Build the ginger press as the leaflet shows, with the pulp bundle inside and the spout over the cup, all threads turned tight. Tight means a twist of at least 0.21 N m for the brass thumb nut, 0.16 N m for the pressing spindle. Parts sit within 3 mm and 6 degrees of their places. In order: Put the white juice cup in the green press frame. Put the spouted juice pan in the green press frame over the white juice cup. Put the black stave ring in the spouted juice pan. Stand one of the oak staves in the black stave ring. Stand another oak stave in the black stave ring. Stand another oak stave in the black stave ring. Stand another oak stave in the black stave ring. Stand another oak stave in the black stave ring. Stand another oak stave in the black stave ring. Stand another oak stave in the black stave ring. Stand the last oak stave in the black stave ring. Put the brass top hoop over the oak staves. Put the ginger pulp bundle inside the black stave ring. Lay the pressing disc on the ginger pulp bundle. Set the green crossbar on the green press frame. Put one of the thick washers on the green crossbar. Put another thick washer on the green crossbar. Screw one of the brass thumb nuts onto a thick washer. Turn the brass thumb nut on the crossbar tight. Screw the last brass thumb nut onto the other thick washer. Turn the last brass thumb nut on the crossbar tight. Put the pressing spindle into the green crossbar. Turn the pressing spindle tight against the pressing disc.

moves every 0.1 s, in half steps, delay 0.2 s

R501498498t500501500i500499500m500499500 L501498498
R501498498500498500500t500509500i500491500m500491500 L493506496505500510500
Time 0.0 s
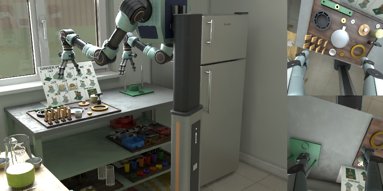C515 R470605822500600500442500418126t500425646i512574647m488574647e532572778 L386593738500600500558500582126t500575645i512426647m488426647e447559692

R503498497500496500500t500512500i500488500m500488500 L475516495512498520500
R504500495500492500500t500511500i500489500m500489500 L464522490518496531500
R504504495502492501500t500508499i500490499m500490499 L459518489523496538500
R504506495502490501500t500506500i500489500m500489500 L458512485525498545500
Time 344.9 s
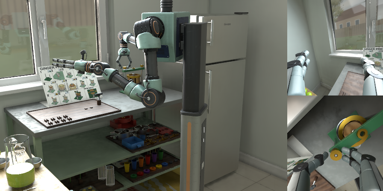C515 R460606875500600500599500516033t500474645i512524646m488525646e513557816 L391567685409492540538518591126t500575645i512426647m488426647e510601627

R504498495502378501500
R503498497500380500500
R503498497500378500500
R503496497500376500500
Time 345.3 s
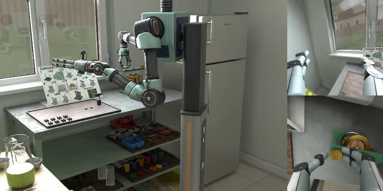C515 R460606875500600500554500584033t500474645i512524646m488525646e513557816 L391567685409492540538518591126t500575645i512426647m488426647e510601627

R505498497500380500500
R505496497500382500500
R504496498500378500500
R504496498500380500500
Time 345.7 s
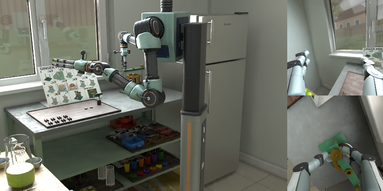C515 R461606875501600500472500596033t500474645i512524646m488525646e514557816 L391567685409492540538518591126t500575645i512426647m488426647e510601627

R504498498500376500500
R504498498500380500500
R501498498500380500500
R501496498500380500500
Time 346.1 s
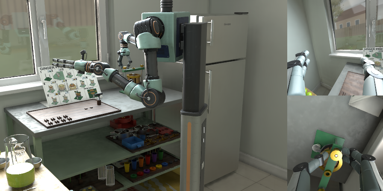C515 R461606875501600500409500541033t500474645i512524646m488525646e514558816 L391567685409491540538518591126t500575645i512426647m488426647e510601627

R501496498500380500500
R503498500500380500500
R500498500500378500500
R500498500500378500500
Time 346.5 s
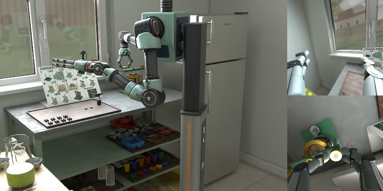C515 R461606875500600500409500459033t500474645i512524646m488525646e514558816 L391567685409492540538518591126t500575645i512426647m488426647e510601627

R500496497500378500500
R500496497500380500500
R500496497500378500500
R500496497500380500500t500501500i500499500m500499500
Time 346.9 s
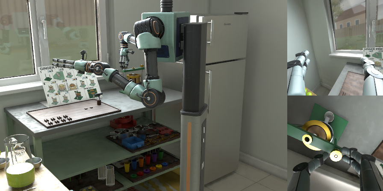C515 R461606876500600500462500408033t500474645i512524646m488525646e514557816 L391567685409491540538518591126t500575645i512426647m488426647e510601627

R500498497500414500500t500510500i500495500m500491500
R500498497500456500500m500490500
Rt500505500i500495500m500496500
R503496497500500500500t500499500i500495500m500501500
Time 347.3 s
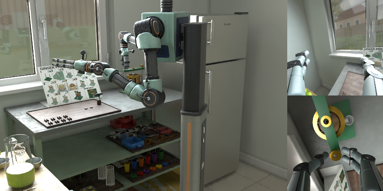C515 R461606876500600500546500411030t500476645i512523646m488523646e513556816 L391567685409491540538518591126t500575645i512426647m488426647e510601627

R504498495502536501500t500505498i500498499m500496499
R505498497502582501500t500512496i500494498m500491497
R504498498500610500500t500511496i500496498
R505496497500618500500t500512496i500495498
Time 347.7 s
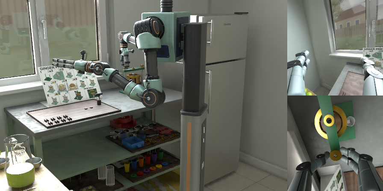C515 R461606876500600500544500410024t500479646i512519647m488520647e514557816 L391567685409491540538518591126t500575645i512426647m488426647e510601627

R504496495500620500500t500513495i500493498m500490497
R505496494500622500500t500514494i500491497m500489496
R504496493500622500500t500515494i500490497m500488496
R502496494500622500500
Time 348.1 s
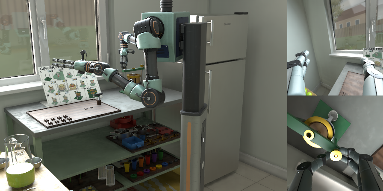C515 R461606876500600501466500406021t500481645i512519646m488519646e514557816 L391567685409492540538518591126t500575645i512426647m488426647e510601627

R502496494500620500500m500487496
R502496494500622500500
R502496494500620500500
R501496493500620500500
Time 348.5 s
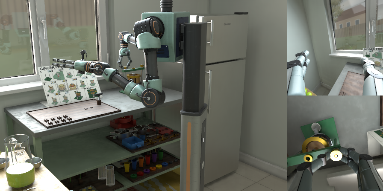C515 R461606875500600500406500465020t500482645i512519646m488519646e514558816 L391567685409491540538518591126t500575645i512426647m488426647e511601627

R501496493502622501500
R500496494502620501500
R500496494500622500500
R500496494500622500500
